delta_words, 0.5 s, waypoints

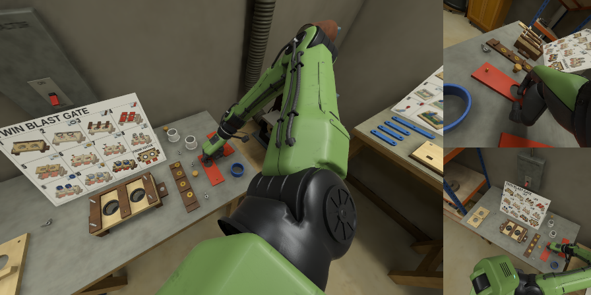R -40 569 376, -5 100 -2, -88 -5 -46, 9, tips 17 30 106, 18 64 108, 6 43 74, -10 40 66. Base. Head -49 52. Camera 580, 0 78 62, 100 0 0

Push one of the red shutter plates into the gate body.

R left 1 down 16 cw 1t500500499i500500500m499500499r500500500 B500500499
